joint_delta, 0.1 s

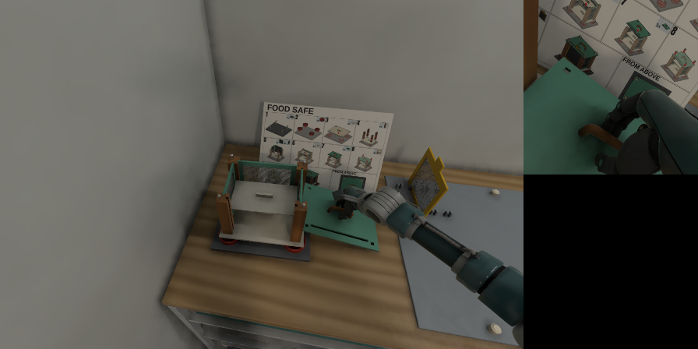R joints 21 56 -40 92 34 -45 56, 558 -309 50, 6 19 -98, 96 -28 1, 26, tips 15 26 124, 24 67 126, 6 67 125, -10 40 66, -22 39 59. Torso joints 846. Base. Head -6 47. Camera 132 -14 717, 68 -7 -73, -10 -99 0

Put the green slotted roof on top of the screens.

R500500500500500500500495t500504500i500496500m500497500r500500500l500500500 B500500500
